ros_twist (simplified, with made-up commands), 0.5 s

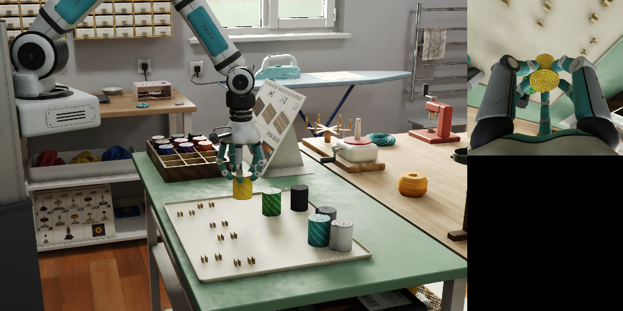R 464 -307 926, 1 0 -100, 70 71 0, 47, tips 0 -31 147, 29 -10 146, 18 26 146, -19 26 146, -31 -10 147. Base. Camera -382 -1441 1396, 56 78 -28, 81 -59 -1

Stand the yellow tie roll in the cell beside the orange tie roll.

twist: {linear: {x: 0.085, y: 0.196, z: 0.063}, angular: {x: 0.00, y: 0.00, z: 0.20}}
gripper: {position: 0.033}
thumb: {thumb_x: 0.000, thumb_y: 0.000, thumb_z: 0.000}
index: {index_x: 0.000, index_y: 0.000, index_z: 0.000}
middle: {middle_x: 0.000, middle_y: 0.000, middle_z: 0.000}
ring: {ring_x: 0.000, ring_y: 0.000, ring_z: 0.000}
little: {little_x: 0.000, little_y: 0.000, little_z: 0.000}
cmd_vel: {linear: {x: 0.000, y: 0.000}, angular: {z: 0.000}}
